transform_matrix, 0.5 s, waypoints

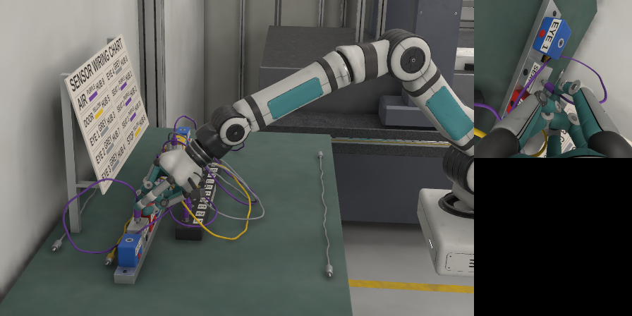R 802 284 105, 71 24 -66, 69 -42 59, 23, tips 0 23 110, 12 0 145, -16 -18 81, -2 10 145, -23 -8 147. Base. Camera 475 1664 738, 9 -93 -35, -100 -10 2
matrix: 0.142 0.691 0.708 0.802 0.875 -0.423 0.237 0.284 0.464 0.586 -0.665 0.105; gripper: 0.023; thumb: 0.000 0.023 0.110; index: 0.012 0.000 0.145; middle: -0.016 -0.018 0.081; ring: -0.002 0.010 0.145; little: -0.023 -0.008 0.147
base: 0.000 0.000 0.000

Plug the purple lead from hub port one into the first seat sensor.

matrix: 0.146 0.695 0.704 0.799 0.876 -0.422 0.236 0.284 0.461 0.582 -0.670 0.090; gripper: 0.009; thumb: 0.000 0.028 0.100; index: 0.003 0.003 0.139; middle: -0.013 -0.017 0.093; ring: 0.003 0.002 0.139; little: -0.023 -0.008 0.146
